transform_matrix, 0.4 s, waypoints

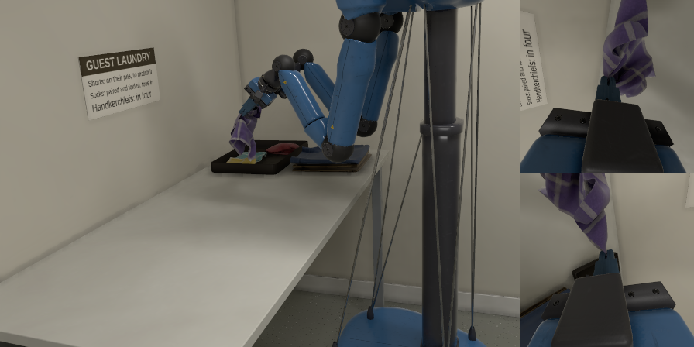R 522 -114 306, 69 21 -69, 71 0 71, 2. L 523 45 311, 74 -14 -66, -67 0 -75, 2. Base. Camera -244 1756 601, 38 -89 -27, -93 -37 -8
right matrix: -0.144 0.706 0.693 0.522 0.978 -0.005 0.209 -0.114 0.151 0.708 -0.690 0.306; gripper: 0.002
left matrix: -0.106 -0.667 0.737 0.523 -0.990 -0.001 -0.144 0.045 0.097 -0.745 -0.660 0.311; gripper: 0.002
base: 0.000 0.000 0.000

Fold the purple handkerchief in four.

right matrix: -0.145 0.706 0.693 0.522 0.978 -0.004 0.209 -0.114 0.150 0.708 -0.690 0.306; gripper: 0.000
left matrix: -0.100 -0.664 0.741 0.522 -0.991 0.000 -0.134 0.055 0.089 -0.748 -0.658 0.310; gripper: 0.005
